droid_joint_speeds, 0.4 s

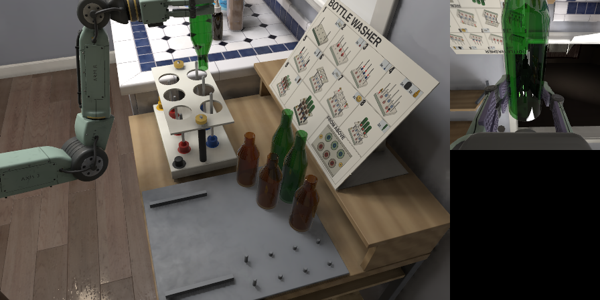R joints -22 63 -9 101 -26 -78 -166, 886 235 1230, 100 1 0, -1 100 0, 56. Torso joints 616. Base. Camera 689 -602 1582, 21 68 -70, 96 -28 1

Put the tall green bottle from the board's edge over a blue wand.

[0.09, -0.08, -0.12, 0.05, 0.03, 0.00, 0.10, 0.62, -0.001, 0.000, 0.000, 0.000]
